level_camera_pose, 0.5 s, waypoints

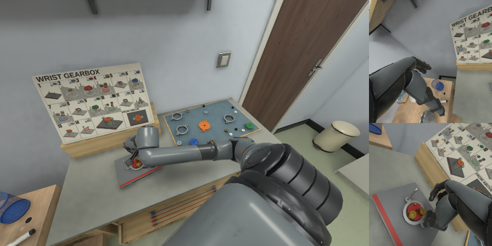R -225 527 322, -3 100 3, -82 -5 57, 13, tips 17 26 108, 26 66 109, 6 44 75, -13 40 66. L -438 169 120, 0 100 0, 88 0 -47, 96, tips 17 13 122, 29 -106 123, 6 -107 125, -18 -107 121. Base. Head -38 45. Camera 601, 0 71 71, 100 0 0
R444632330497600503418495557013t500500500i500500500m500500500r500500500 L391542280500600500588500453096t500500500i500500500m500500500r500500500 B500500500 E500500

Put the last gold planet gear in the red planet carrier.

R454622341501600508430495571013 L391542280500600500588500452096
